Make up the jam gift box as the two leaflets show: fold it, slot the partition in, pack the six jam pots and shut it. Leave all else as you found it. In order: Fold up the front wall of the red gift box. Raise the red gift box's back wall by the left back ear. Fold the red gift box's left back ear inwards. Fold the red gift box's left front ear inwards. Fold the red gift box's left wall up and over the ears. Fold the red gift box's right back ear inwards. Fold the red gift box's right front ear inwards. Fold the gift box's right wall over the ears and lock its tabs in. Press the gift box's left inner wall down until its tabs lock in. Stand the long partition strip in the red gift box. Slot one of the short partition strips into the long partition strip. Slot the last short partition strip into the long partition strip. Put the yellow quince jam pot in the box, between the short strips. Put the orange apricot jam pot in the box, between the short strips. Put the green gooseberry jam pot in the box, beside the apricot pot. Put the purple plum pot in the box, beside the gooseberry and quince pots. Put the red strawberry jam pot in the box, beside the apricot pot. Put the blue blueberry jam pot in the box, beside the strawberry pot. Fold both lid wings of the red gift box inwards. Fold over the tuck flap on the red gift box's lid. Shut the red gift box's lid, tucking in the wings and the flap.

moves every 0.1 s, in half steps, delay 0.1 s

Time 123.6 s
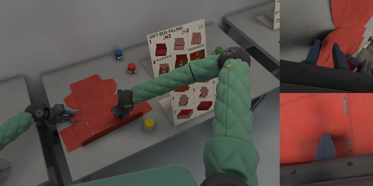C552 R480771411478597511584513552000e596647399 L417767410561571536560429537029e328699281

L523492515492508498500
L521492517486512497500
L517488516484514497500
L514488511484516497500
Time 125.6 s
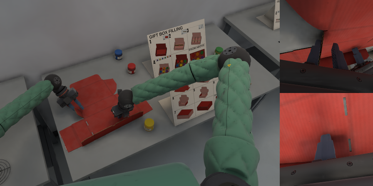C552 R480771411477597511584514552000e596647399 L425766417557576468579461548025e352692319

hold
hold
hold
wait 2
L498500498500500500491
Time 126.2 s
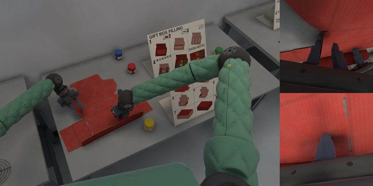C552 R480771411477597511584514553000e596647399 L425766417556576467579463548025e353692320

L495502495500500500484
L493502494
L496500497502500498495
L496500497500500498495
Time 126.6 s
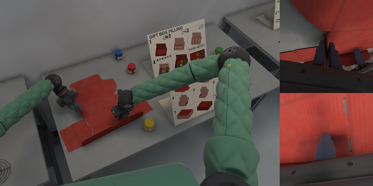C552 R480771411478597511584514552000e596647399 L423767416556576467579463548003e352692319

L500500498
L500498498
hold
hold
hold
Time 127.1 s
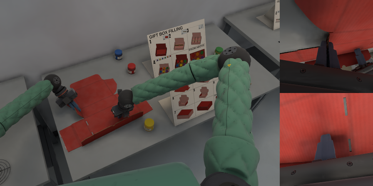C552 R480771411477597511584514552000e597647399 L423767416556576466579463548002e352693319

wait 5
L502498498504500501500
L502496498508500502500
L503494496509500504500
L503494496509500504500e494492499
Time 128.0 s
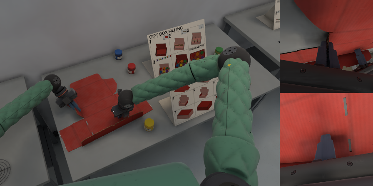C552 R480771411477597511584514553000e596647399 L423767416554578470580462546003e351692318

L503494496513500505500
L503492495515500505500
L503492495519500506500
L503492495519500506500
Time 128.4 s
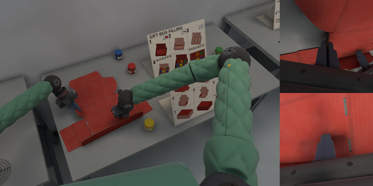C552 R480771411478597511584514553000e597647399 L423766416550584479582461542003e346689315

L504490493522502503500
L504490491524502501500
L504490491526504501500
L504490493526504501500
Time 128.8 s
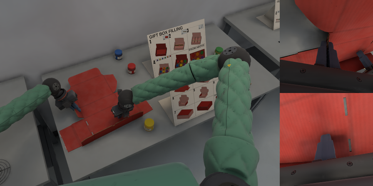C552 R480771411478597511584514553000e597647399 L424764415548587493584457534003e340689309

L504490493526506501500e484502478
L504490491527506499500
L504492491525508497500
L504492493523508497500
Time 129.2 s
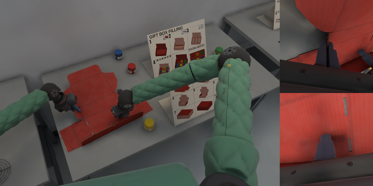C552 R480771411478597511584514553000e597647399 L424763413548588508585452522003e335689302

L504494493519508498500
L506496493513506499500
L505496495506504499500
hold
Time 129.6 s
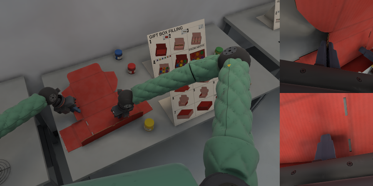C552 R480771411478597511584514553000e597647399 L424763413548586515585450514003e333690298

hold
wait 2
L503498496504504499500
L503498495511506498500
L504496493517508497500
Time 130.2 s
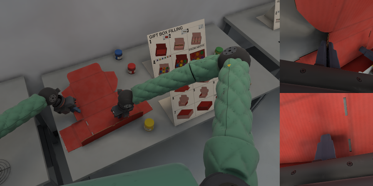C552 R480771411478597511584514553000e596647399 L424763413549586517585449511003e333690297

L504496493521510498500e493508484
L504496493525512499500
L504496491527514498500
L504496491529518498500
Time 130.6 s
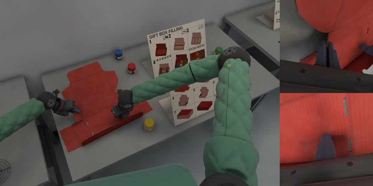C552 R480771411478597511584514553000e597647399 L424762412551582527585447497003e330692291

L504496491529518500500
L504496491529520500490
L506496491529520500500
L506496491527520499500
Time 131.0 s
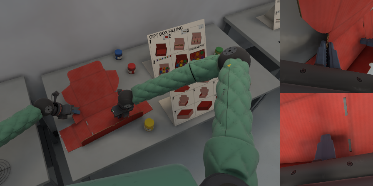C552 R480771411478597511584513553000e597647399 L424761410556574537583449476003e328695285

L506496491526522501500
L506498491525522505500e502510490
L506498491525522505500
L506498491527524506500
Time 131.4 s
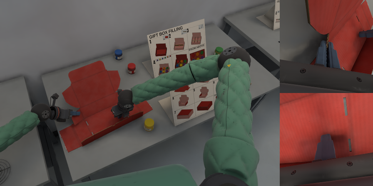C552 R480771411478597511584513553000e596647399 L425761409561567542578456455003e327697280

L506498493525524507500
L506500493525524509500
L506500493525524509500
L506500493524524511500
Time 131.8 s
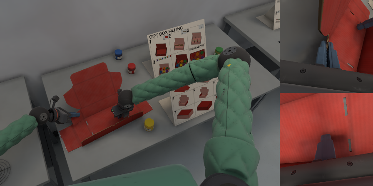C552 R480771411478597511584513553000e596647399 L425761408567560544570469436003e327701276

L505500495522522511500
L505500495522522511500
L505500495524522513500e505508505
L507502495523518515500
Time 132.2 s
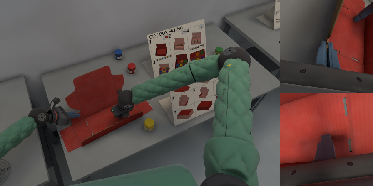C552 R480771411478597511584513553000e596647399 L426760406570557543560484422002e328703274

L507502495521514515500
L507502495519510514500
L505502497518508514500
L505502497516504512500
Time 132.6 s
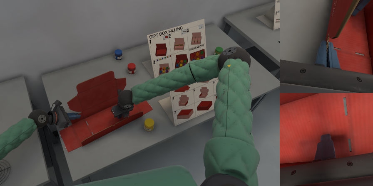C552 R480771411478597511584513553000e596647399 L427760405569557544553501415002e328704273

L505502497514500511500
L504504499512500509500
L504504499509500508500
L504504501505500505500
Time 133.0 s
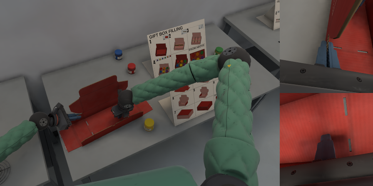C552 R480771411478597511584513552000e596647399 L427760404567556548551511415002e327703272

hold
hold
hold
hold
L502500500505498505500
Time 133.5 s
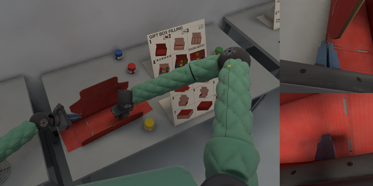C552 R480771411478597511584513552000e596647399 L427760404567557548551513415002e327703272

L500498498509498506500
L500498498514498509500
L501500496516500512500
L501500496518500512500
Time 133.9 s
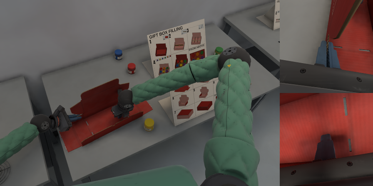C552 R480771411478597511584514552000e596647399 L428760403564556553550522416002e326703270

L501500496518498512500e499502496
L501500496518498512500
L501500496520500512500
L501500496520500512500
